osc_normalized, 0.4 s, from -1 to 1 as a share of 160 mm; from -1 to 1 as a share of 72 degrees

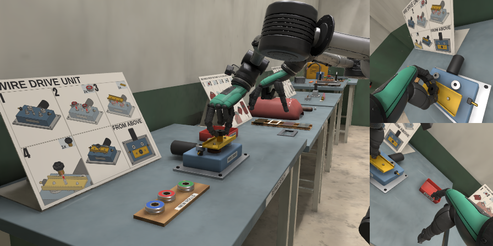R 492 -65 138, 0 0 -100, 98 22 0, 96, tips 15 -12 123, 24 105 124, 6 106 125, -10 40 67, -21 39 60. L 523 213 102, 1 -1 -100, -44 -90 1, 23, tips 13 -27 124, 24 -66 125, 6 -66 124, -10 -43 56, -22 -42 51. Base. Camera 57 1016 319, 58 -79 -20, -80 -59 0

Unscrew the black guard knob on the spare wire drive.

[0.000, 0.000, 0.000, 0.000, 0.000, 0.000, -1.00, 0.000, 0.000, 0.000, 0.000, 0.000, 0.000, 0.000, 0.000, 0.000, 0.000, 0.000, 0.000, 0.000, 0.000, 0.000, -0.004, -0.003, -0.002, -0.001, -0.001, 0.393, 0.83, -0.003, 0.013, 0.010, 0.003, -0.008, 0.002, 0.000, -0.007, 0.003, 0.000, 0.000, 0.000, 0.000, 0.000, 0.000, 0.000, 0.000, 0.000]
